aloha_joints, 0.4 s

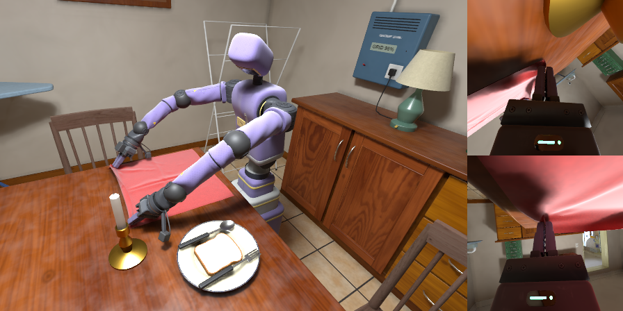R joints 90 31 -116 50 -80 17 5, 594 -191 28, 69 20 -70, -28 96 0, 2. L joints 97 21 -145 48 31 11 -148, 592 154 25, 68 -34 -65, 72 19 66, 2. Torso joints 273. Camera 623 753 596, -46 -73 -51, -86 50 6
[1.691, 0.368, -2.530, 0.844, 0.540, 0.196, -2.578, 0.02, 1.568, 0.533, -2.024, 0.878, -1.393, 0.291, 0.092, 0.02, 0.273]

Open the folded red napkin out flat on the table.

[1.698, 0.379, -2.525, 0.862, 0.537, 0.188, -2.586, 0.00, 1.567, 0.531, -2.024, 0.876, -1.393, 0.292, 0.092, 0.00, 0.273]
